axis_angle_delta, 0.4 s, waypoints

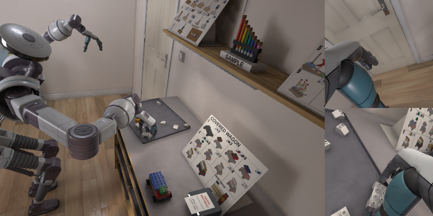R 740 -403 35, 0 0 -100, 66 -75 0, 45, tips 22 14 153, 22 103 154, 9 55 93. L 600 481 329, 0 0 -100, -98 -18 0, 119, tips 21 14 152, 30 -130 154, 6 -130 154. Camera 269 -1279 866, 46 71 -53, 87 -47 11

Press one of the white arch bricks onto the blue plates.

right position: 0.0 0.0 -0.9; gripper: 4.6; thumb: 0.0 0.0 0.0; index: 0.0 0.0 0.0; middle: 0.0 0.0 0.0
left position: 0.0 0.0 0.0
